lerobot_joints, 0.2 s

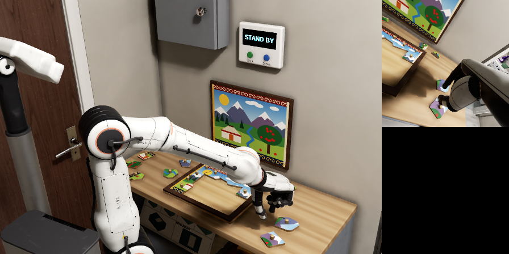R joints 37 -9 133 26 23 -49, 480 -242 90, 4 -3 -100, 94 -35 5, 10, tips 21 44 177, 22 89 178, 9 62 105, -14 57 94, -30 55 84. Torso joints 435. Base. Camera -583 -567 952, 78 44 -45, 47 -88 -5
{"j1.pos": 37.2, "j2.pos": -8.9, "j3.pos": 132.7, "j4.pos": 25.6, "j5.pos": 23.3, "j6.pos": -49.3, "grip.pos": 7, "thumb_x.pos": 21.3, "thumb_y.pos": 44.4, "thumb_z.pos": 176.6, "index_x.pos": 22.1, "index_y.pos": 88.9, "index_z.pos": 177.9, "middle_x.pos": 9.0, "middle_y.pos": 62.1, "middle_z.pos": 105.1, "ring_x.pos": -13.9, "ring_y.pos": 57.0, "ring_z.pos": 93.9, "little_x.pos": -30.5, "little_y.pos": 55.5, "little_z.pos": 84.4, "t1.pos": 434.5, "forward.pos": 0.0, "left.pos": 0.0, "turn_left.pos": 0.0}

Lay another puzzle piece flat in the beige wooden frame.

{"j1.pos": 41.6, "j2.pos": -7.6, "j3.pos": 132.6, "j4.pos": 36.4, "j5.pos": 27.9, "j6.pos": -68.4, "grip.pos": 7, "thumb_x.pos": 21.2, "thumb_y.pos": 44.1, "thumb_z.pos": 176.6, "index_x.pos": 21.6, "index_y.pos": 89.2, "index_z.pos": 178.0, "middle_x.pos": 8.9, "middle_y.pos": 62.1, "middle_z.pos": 105.3, "ring_x.pos": -14.0, "ring_y.pos": 57.5, "ring_z.pos": 93.7, "little_x.pos": -30.1, "little_y.pos": 55.4, "little_z.pos": 83.9, "t1.pos": 434.5, "forward.pos": 0.0, "left.pos": 0.0, "turn_left.pos": 0.0}
